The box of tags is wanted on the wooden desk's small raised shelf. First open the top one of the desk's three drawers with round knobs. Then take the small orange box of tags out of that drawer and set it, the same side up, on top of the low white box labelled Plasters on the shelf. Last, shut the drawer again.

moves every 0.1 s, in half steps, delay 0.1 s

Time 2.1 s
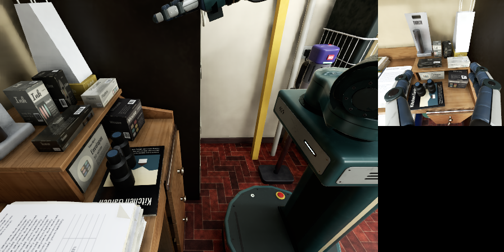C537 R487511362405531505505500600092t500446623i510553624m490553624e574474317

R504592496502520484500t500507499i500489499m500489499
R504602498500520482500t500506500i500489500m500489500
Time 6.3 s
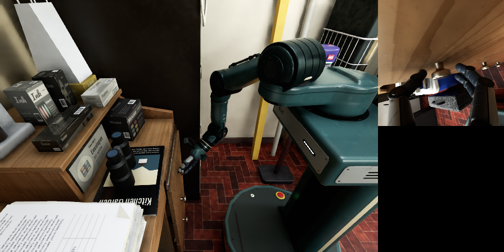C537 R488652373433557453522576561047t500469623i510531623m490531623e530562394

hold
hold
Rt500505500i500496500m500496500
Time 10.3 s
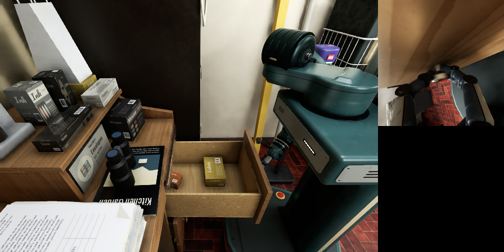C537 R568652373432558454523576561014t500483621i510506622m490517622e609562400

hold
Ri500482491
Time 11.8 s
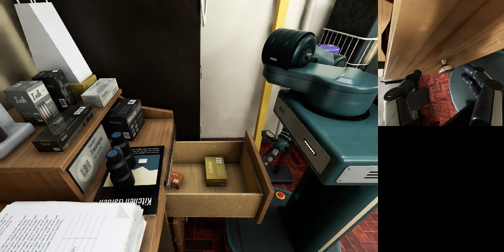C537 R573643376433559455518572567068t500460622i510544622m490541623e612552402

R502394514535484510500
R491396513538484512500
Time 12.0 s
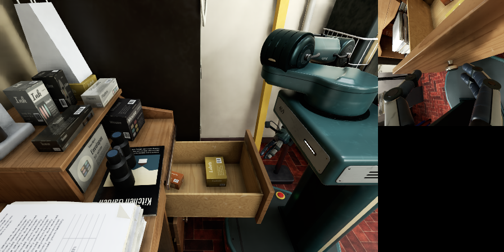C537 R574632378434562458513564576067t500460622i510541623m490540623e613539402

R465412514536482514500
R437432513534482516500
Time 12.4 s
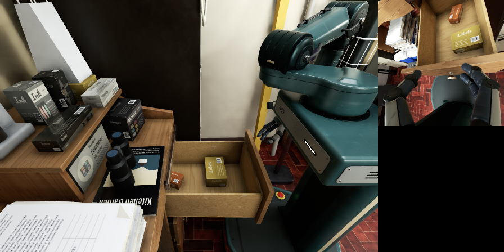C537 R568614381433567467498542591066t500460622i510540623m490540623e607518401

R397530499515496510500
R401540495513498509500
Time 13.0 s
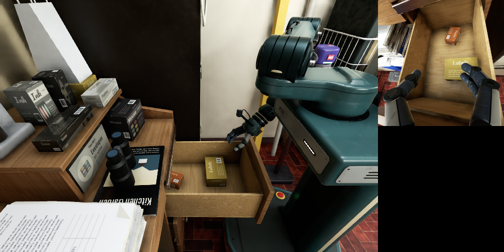C537 R537624381428565475490526596066t500459622i510540623m490540623e584531406

R414558489512506503500
R414558489512508503500
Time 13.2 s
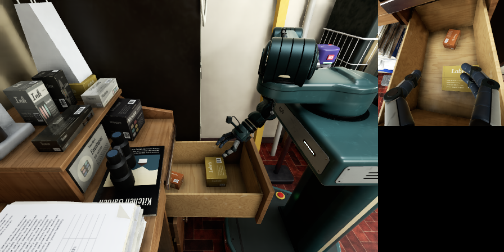C537 R527630380427565477491523597066t500459622i510540623m490540623e573537405

R416556489512512503500
R420554489514514502500
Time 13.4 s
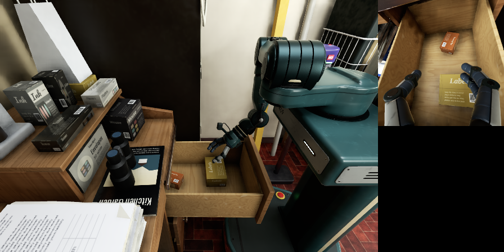C537 R518636379426565481493519598066t500459622i510540623m490540623e562543402

R424554488514518500500
R426554490514520500500
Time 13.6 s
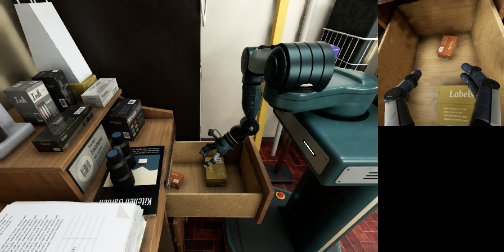C537 R507643378425565490498514599066t500459622i510540623m490540623e546551394

R430552490514522500500
R432550489514522500500
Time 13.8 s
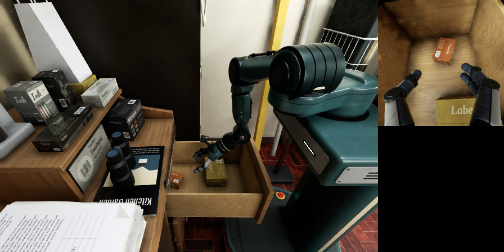C537 R501648377425565496504511599066t500459622i510540623m490540623e541554390

R441544490512520501500
R451536491510516501500
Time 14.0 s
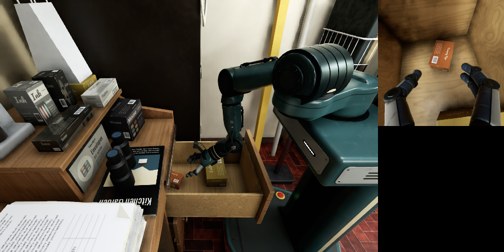C537 R494653377425565505511506599066t500459622i510540623m490540623e533559381

R465526494508512501500
R479516494504508502500
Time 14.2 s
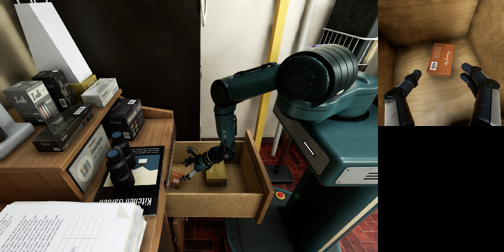C537 R488657376425565511517502599066t500459622i510540623m490540623e528563374

R490506497
R496502500502502500500
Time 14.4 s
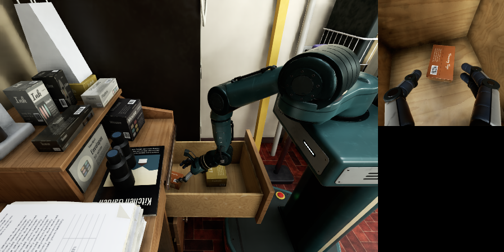C537 R486659375425564515520501598066t500459622i510540623m490540623e526565370

hold
hold
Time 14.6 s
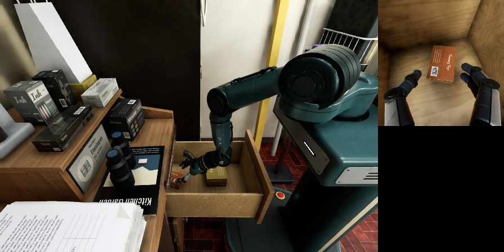C537 R485659375425564516520500598066t500459622i510540623m490540623e526565369

R496506502500502500500t500495500i500504500m500505500
R489516505500504500500t500487500i500512500m500513500
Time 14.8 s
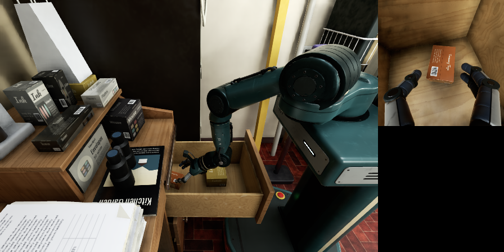C537 R485659375425564516521500598066t500459622i510540623m490540623e526565369

R481530508500504500500i500512500
R477538509500504500500
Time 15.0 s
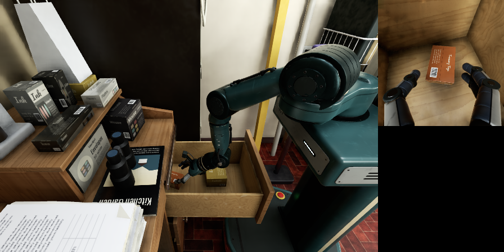C537 R483662376425564517522500597081t500452623i510547623m490547624e525569366

R477538507
R481534506
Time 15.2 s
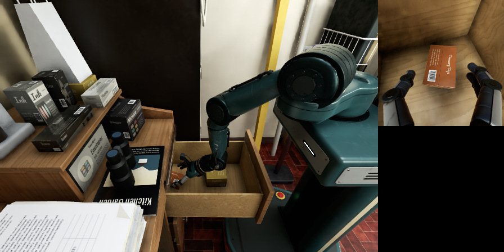C537 R481665377426564518523500597089t500448622i510551623m490552623e525571365

R487526506
R492516505500502500500
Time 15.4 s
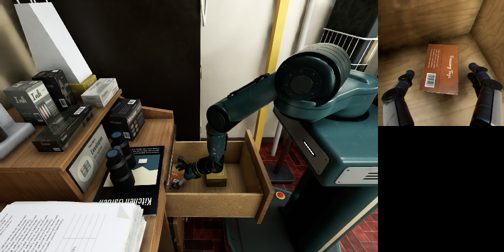C537 R479669377426564518524500597091t500447622i510552623m490553623e526576362

R496508502
hold
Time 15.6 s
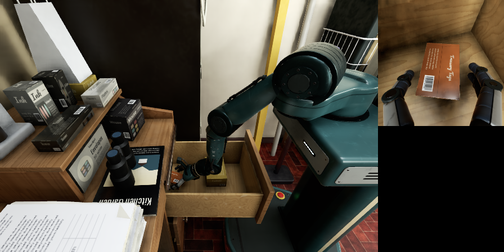C537 R478671378426564518524500597091t500447622i510552623m490553623e527578361

hold
R502498500
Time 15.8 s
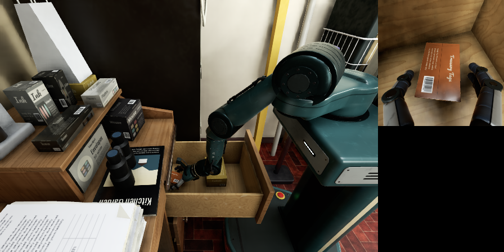C537 R477672378426564519525500597091t500447622i510552623m490553623e527578361

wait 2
R500500502t500505500i500496500m500496500
R500502502t500513500i500488500m500489500
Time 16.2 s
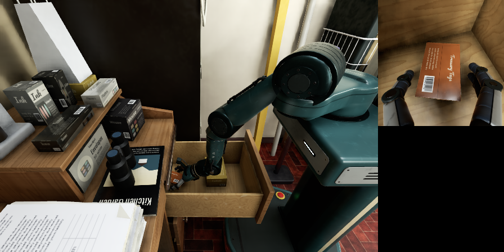C537 R478672378426564519524500597091t500447622i510552623m490553623e527578361

R500502502t500512500i500488500m500489500
Ri500488500m500489500
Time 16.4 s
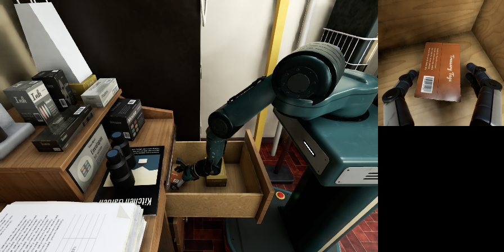C537 R477672378426565519524500597077t500454622i510546623m490546623e527579361

R500500500t500504500i500488500m500489500
Rt500503500i500488500m500488500
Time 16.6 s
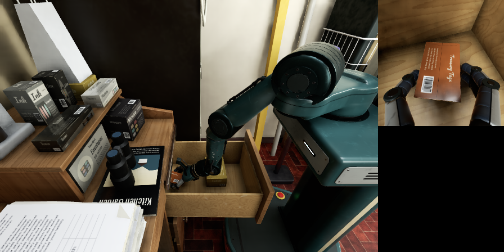C537 R477672378426565519524500597065t500459622i510538623m490539623e527579361

Rt500505500i500489500m500488500
R500498502t500507500i500499500m500495500
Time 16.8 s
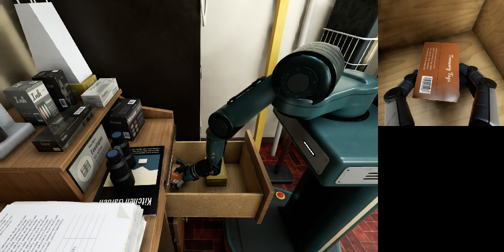C537 R477672378426565519524500597059t500460622i510533623m490534623e527579360

Rt500496500i500501500m500495500
Rt500510499i500491498m500492498
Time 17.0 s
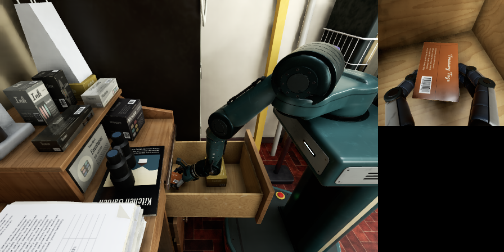C537 R477672378426565519524500597057t500460622i510533623m490532624e527579361

R504494500t500523497i500479496m500481496
R508486499t500535491i500474493m500475493
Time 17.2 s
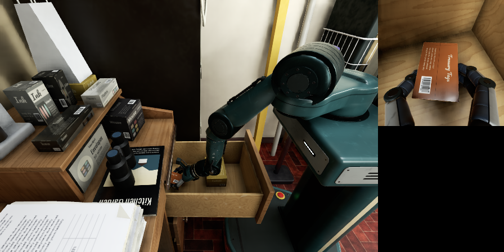C537 R477672378426565519524500597056t500460622i510531623m490530623e527579361

R516474498t500533492
R528460497t500534491i500473493m500473492
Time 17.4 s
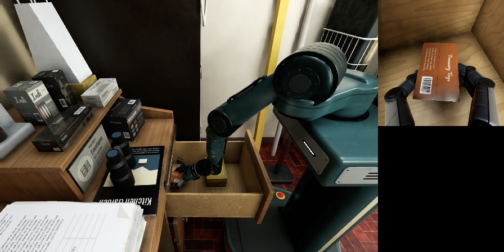C537 R478670377426565519524500597053t500463622i510531623m490530623e526577361

R542450495
R556442496i500472492
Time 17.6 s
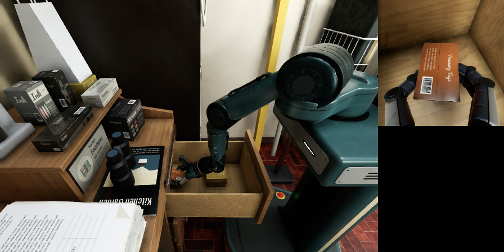C537 R483664377426565519525500597053t500463622i510531623m490529623e526570365

R564436497498498502500
R568428497498496500500
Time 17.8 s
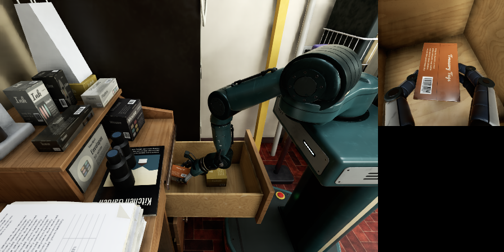C537 R488659376426565519524500597053t500463622i510531623m490529623e527567368

R562424499
R551420503500498498500
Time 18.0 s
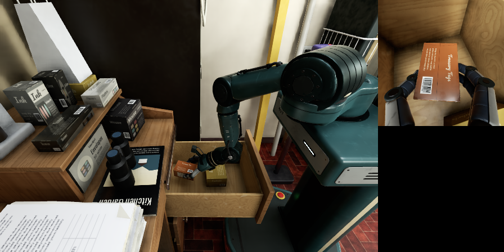C537 R495651376426565518523500597053t500463622i510531623m490529623e530560374

R537426504500496498500
R525436503498496498500
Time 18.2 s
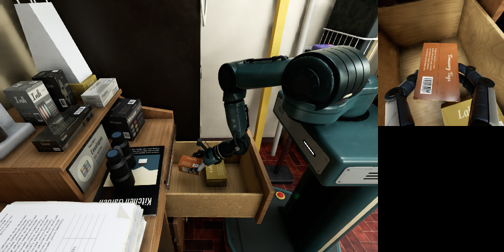C537 R500643376427566517523500597053t500463622i510531623m490529623e535552380

R517452504498498498500
R508466503500498498500
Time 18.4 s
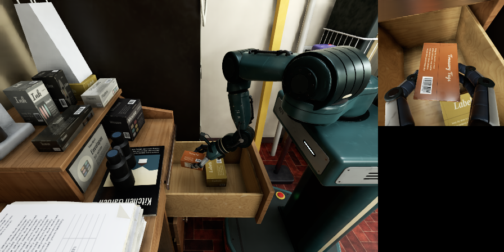C537 R503636376427566516522500598053t500463622i510531623m490529623e537545383

R504480502
hold
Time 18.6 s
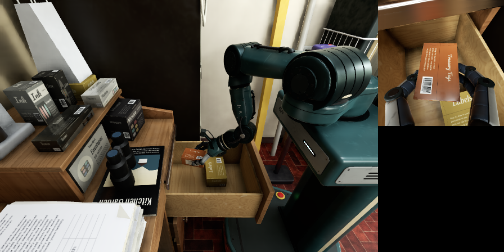C537 R503633376427567516521500598053t500463622i510531623m490529623e538540384

hold
hold
hold
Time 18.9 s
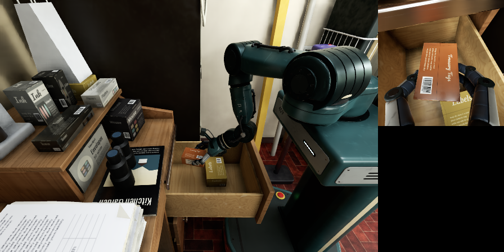C537 R503633376427567516521500598053t500463622i510531623m490529623e538540384

hold
R502500504
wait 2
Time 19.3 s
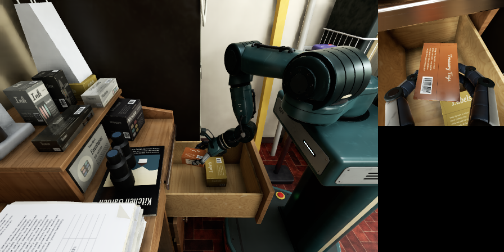C537 R503633376427567516521500598053t500463622i510531623m490529623e539540384

hold
R502486502
R506470503498498500500
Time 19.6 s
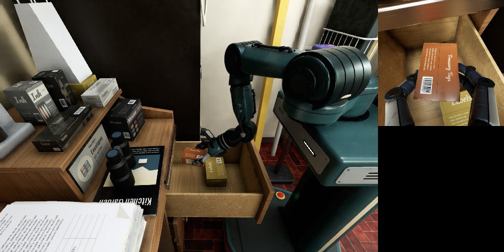C537 R503633376427567516521500598053t500463622i510531623m490529623e539540384

R511446505498496498500
R511426507500496498500
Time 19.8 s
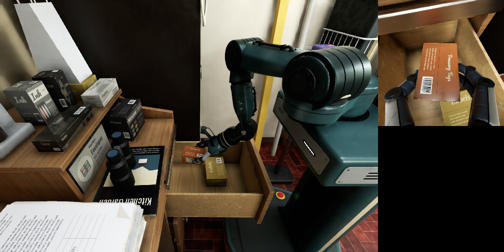C537 R504629377427567515520500598053t500463622i510531623m490529623e540533385

R507410505500494500500
R503400506500492504500
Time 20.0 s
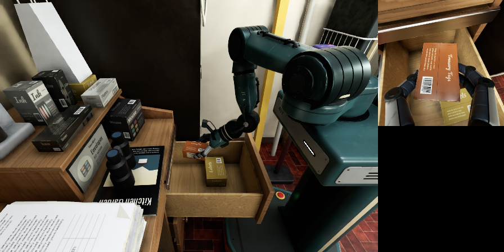C537 R505622377428568514519500598053t500463622i510531623m490529623e541529385

R499396508498492504500e524392465
R495396509498492504500e525390439
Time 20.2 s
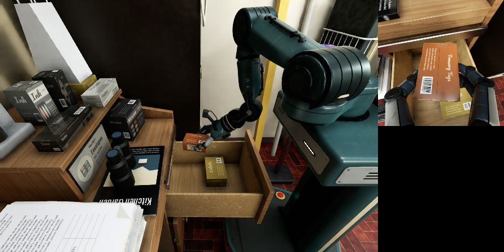C537 R505609378427567512516500599052t500463622i510530623m490529623e544511381

R485398510500490504500e521398419
R473402513500490504500e515414418
